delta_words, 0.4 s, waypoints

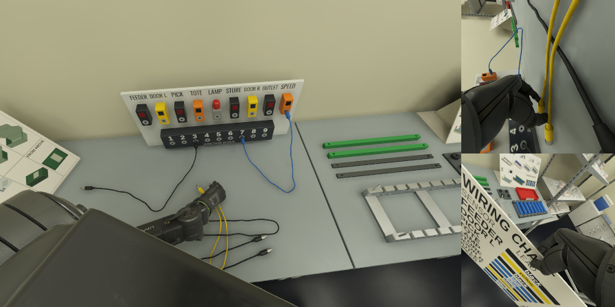R 759 261 -137, -16 98 -10, 80 19 56, 0, tips 12 34 104, 17 44 105, 4 43 104, -11 41 102, -23 41 92. L -66 673 316, -28 67 69, -92 3 -39, 13, tips 12 -21 104, 13 -57 106, 5 -36 62, -8 -34 55, -18 -33 50. Base. Head 23 54. Camera 1534, 0 81 58, 100 0 0

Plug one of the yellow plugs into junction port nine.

R up 1t500530483i499480489m500493496r502496498l501500500 L up 1 near 3 ccw 1 open 1t502501500i500500500m500500500r500500498l501501499 B500500500
